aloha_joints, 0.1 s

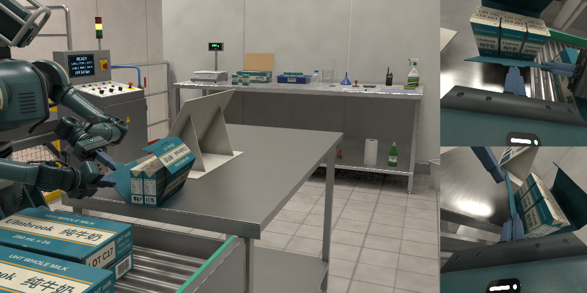R joints 34 76 -60 109 -24 26 -144, 451 -211 61, 45 84 -31, 70 -11 71, 1. L joints 55 4 -86 113 -3 -94 -104, 424 -111 82, 83 -26 -50, -30 -95 0, 0. Torso joints 425. Base. Camera 945 -1456 471, -13 96 -23, 99 14 0
[0.955, 0.072, -1.494, 1.978, -0.045, -1.639, -1.821, 0.00, 0.596, 1.319, -1.045, 1.909, -0.415, 0.463, -2.510, 0.01, 0.425, 0.000, 0.000, 0.000]

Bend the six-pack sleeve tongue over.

[0.962, 0.070, -1.483, 1.975, -0.036, -1.637, -1.828, 0.01, 0.596, 1.324, -1.046, 1.911, -0.414, 0.464, -2.505, 0.00, 0.425, 0.000, 0.000, 0.000]
